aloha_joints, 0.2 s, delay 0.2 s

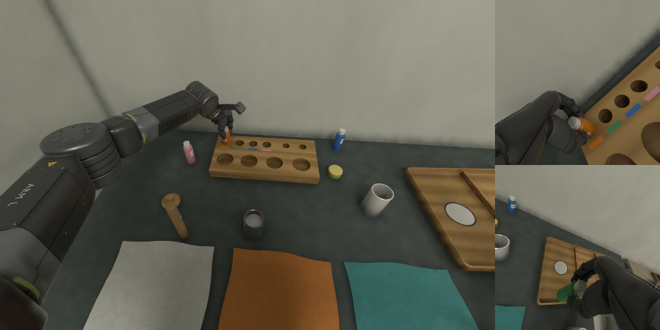R joints 89 111 -78 123 73 -67 40, 324 -517 233, 1 0 -100, 92 -40 0, 22, tips 16 27 124, 24 65 125, 6 63 125, -10 43 56, -22 42 51. L joints 80 19 -86 48 66 -48 28, 700 147 75, 0 -1 -100, -99 15 0, 22, tips 16 -26 124, 24 -63 126, 7 -63 125, -10 -43 55, -22 -42 51. Torso joints 301. Base. Head 6 46. Camera 89 6 590, 67 7 -74, 10 -100 -1
[1.393, 0.335, -1.508, 0.844, 1.152, -0.835, 0.488, 0.23, 0.016, -0.026, 0.124, 0.024, -0.063, 0.126, 0.007, -0.063, 0.125, -0.010, -0.043, 0.055, -0.022, -0.042, 0.051, 1.561, 1.929, -1.368, 2.149, 1.276, -1.175, 0.693, 0.23, 0.016, 0.027, 0.124, 0.024, 0.065, 0.125, 0.006, 0.063, 0.125, -0.010, 0.043, 0.056, -0.022, 0.042, 0.051, 0.301, 0.000, 0.000, 0.000, 0.098, 0.800]

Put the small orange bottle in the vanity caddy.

[1.386, 0.335, -1.509, 0.843, 1.146, -0.828, 0.491, 0.07, 0.018, -0.046, 0.118, 0.022, -0.052, 0.122, 0.006, -0.054, 0.121, -0.010, -0.042, 0.056, -0.021, -0.041, 0.051, 1.561, 1.929, -1.368, 2.149, 1.277, -1.175, 0.692, 0.08, 0.018, 0.047, 0.118, 0.022, 0.053, 0.121, 0.006, 0.055, 0.122, -0.011, 0.043, 0.056, -0.021, 0.041, 0.051, 0.301, 0.000, 0.000, 0.000, 0.097, 0.800]
